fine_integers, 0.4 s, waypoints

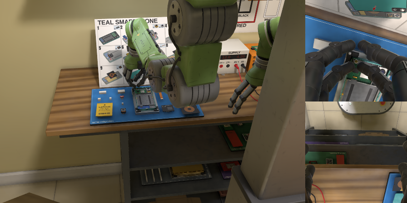R 237 -80 139, 0 0 -100, 0 100 0, 126, tips 18 -74 147, 18 74 147, -18 74 147, -18 -74 147. L 596 273 53, 17 3 -98, 22 -98 0, 2, tips 18 9 147, 18 -9 147, -18 -9 147, -18 9 147. Camera -478 405 691, 81 -16 -56, -18 -98 2
23743,-8047,13875,-1,-31398,12,12610,1842,-7384,14667,1842,7365,14673,-1842,7365,14673,-1842,-7366,14673,59589,27277,5274,-30957,-3391,-2745,236,1842,943,14686,1842,-893,14679,-1842,-932,14676,-1842,939,14653

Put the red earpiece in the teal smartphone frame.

23743,-8050,13878,-1,-31408,8,12610,1842,-7381,14669,1842,7362,14675,-1842,7362,14675,-1842,-7362,14675,59422,27617,6272,-30979,-3256,-2740,1182,1842,1443,14686,1842,-1393,14679,-1842,-1432,14676,-1842,1439,14653
